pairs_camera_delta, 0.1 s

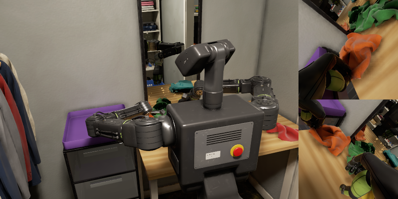R 209 90 1368, 6 92 39, -61 -28 74, 40, tips 15 19 124, 21 74 125, 4 75 125, -13 75 122, -28 77 109. L -39 173 1381, -12 89 45, 8 46 -89, 0, tips 14 -49 120, 20 -60 126, 4 -49 122, -13 -51 122, -27 -54 110. Base. Camera 1580, -6 -92 -40

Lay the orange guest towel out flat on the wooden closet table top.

R: position x=+0 y=+0 z=+0 grip=-1 thumb thumb_x=+0 thumb_y=+0 thumb_z=+0 middle middle_x=+0 middle_y=-1 middle_z=+0 little little_x=+0 little_y=+0 little_z=+0 | L: position x=+10 y=-18 z=-32 rotation rx=+0.0 ry=+2.8 rz=-2.5 thumb thumb_x=+5 thumb_y=-21 thumb_z=-11 index index_x=-1 index_y=+21 index_z=-8 middle middle_x=+0 middle_y=+2 middle_z=-1 ring ring_x=+0 ring_y=+0 ring_z=+0 little little_x=+0 little_y=+1 little_z=+0 | base forward=+0 left=+0 turn_left=+0.0
